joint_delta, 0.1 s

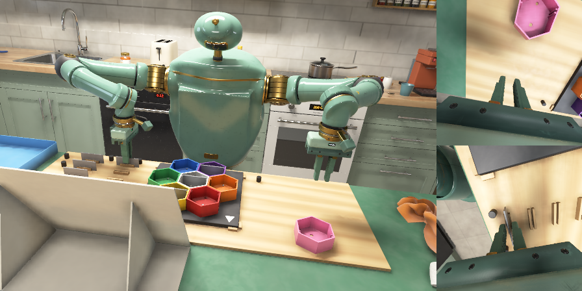R joints 126 62 -113 132 -115 96 -52, 410 -252 41, 0 0 -100, 100 1 0, 14. L joints 131 63 -110 101 139 -112 74, 513 358 116, 0 0 -100, 1 -100 0, 18. Torso joints 207. Base. Camera 1271 144 531, -90 -9 -42, -13 99 6

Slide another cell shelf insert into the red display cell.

R500499500499501501499492 B500500500
